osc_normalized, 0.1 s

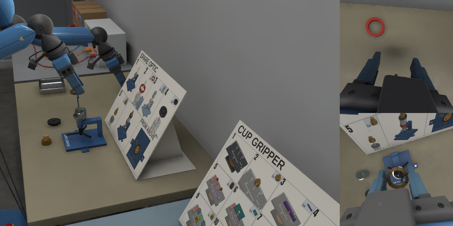R 538 -7 199, 40 18 -90, 42 -91 0, 45. L 562 418 62, 39 16 -91, 39 -92 0, 64. Base. Camera 1040 -1197 702, -15 89 -42, 98 17 2

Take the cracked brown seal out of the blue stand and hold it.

[0.000, 0.000, 0.000, 0.000, 0.000, 0.000, 0.25, 0.000, 0.000, 0.000, 0.000, 0.000, 0.000, -0.36, 0.000, 0.000, 0.000]
